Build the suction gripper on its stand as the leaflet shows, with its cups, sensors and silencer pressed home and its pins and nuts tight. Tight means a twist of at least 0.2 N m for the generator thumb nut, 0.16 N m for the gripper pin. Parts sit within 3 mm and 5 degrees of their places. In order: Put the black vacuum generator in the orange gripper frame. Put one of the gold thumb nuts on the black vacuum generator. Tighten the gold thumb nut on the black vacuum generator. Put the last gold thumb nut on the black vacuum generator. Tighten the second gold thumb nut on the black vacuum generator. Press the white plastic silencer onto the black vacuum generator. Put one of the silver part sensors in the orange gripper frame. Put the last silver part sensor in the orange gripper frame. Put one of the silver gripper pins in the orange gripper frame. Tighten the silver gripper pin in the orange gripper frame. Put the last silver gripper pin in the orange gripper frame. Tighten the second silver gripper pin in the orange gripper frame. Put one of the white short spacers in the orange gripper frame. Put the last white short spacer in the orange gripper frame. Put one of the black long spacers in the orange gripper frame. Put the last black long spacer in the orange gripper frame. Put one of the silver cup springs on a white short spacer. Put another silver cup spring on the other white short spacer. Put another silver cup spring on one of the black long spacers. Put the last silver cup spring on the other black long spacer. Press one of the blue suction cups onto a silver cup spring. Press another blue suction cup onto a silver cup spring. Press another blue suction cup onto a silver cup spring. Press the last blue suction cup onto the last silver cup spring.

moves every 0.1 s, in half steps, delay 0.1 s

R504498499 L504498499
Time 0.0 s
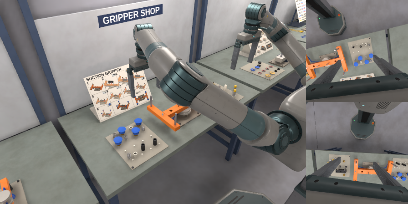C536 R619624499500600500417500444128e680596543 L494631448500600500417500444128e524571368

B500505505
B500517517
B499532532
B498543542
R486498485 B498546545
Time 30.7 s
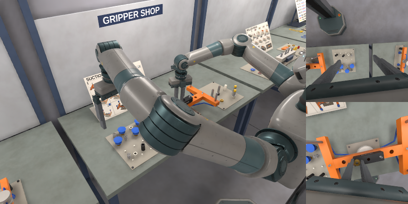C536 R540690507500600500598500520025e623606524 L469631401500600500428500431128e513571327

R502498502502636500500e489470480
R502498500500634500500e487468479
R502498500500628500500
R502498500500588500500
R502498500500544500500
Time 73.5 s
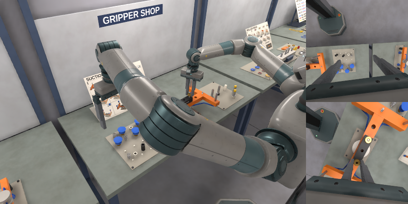C536 R559687522500600500416500555025e643613537 L469631401500600500428500431128e513572327

hold
hold
hold
R502502500500546500500e494490497
R502502500500592500500
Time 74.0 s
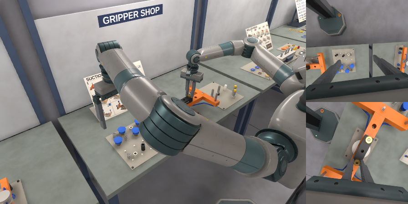C536 R559689522500600499417500556025e643613537 L469631401500600500428500431128e513571327

R502502500502624500500
R502502500502634500500
R502500500500636500500e495480493
R502500500500636500500e495478491
R502500500502636500500e495478491
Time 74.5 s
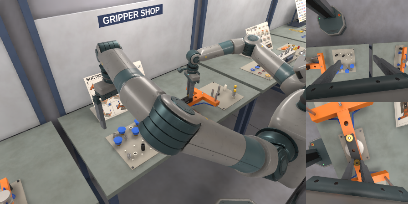C536 R559689522500600500486500599025e642610536 L469631401500600500428500431128e512571327

R502500500502636500500e495480491
R502500500502636500500e494478491
R502500500500636500500e494476489
R502500500500636500500e492476488
R502500500502636500500e490476486
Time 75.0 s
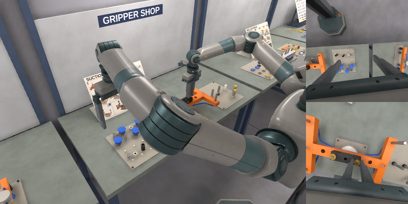C536 R559689522500600500578500562025e642604534 L469631401500600500428500431128e513571327

R502500500502634500500e488474486
R502500498500634500500e489474484
R502500498500634500500e487472483
R502500498500628500500
R502500498500590500500
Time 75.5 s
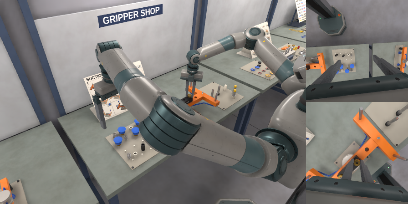C536 R559689522500600500593500463025e641598531 L469631401500600500428500431128e513571327

hold
hold
hold
hold
R502500498500456500515
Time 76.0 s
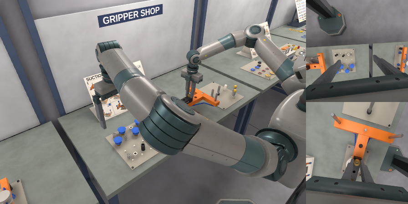C536 R559689522500600500572500430025e640595529 L469631401500600500428500431128e513571327

R502500498500410500510
R504498499500380500500
R504496501500372500500
R504496501500370500500e502528513
R504498501500370500500e502528511
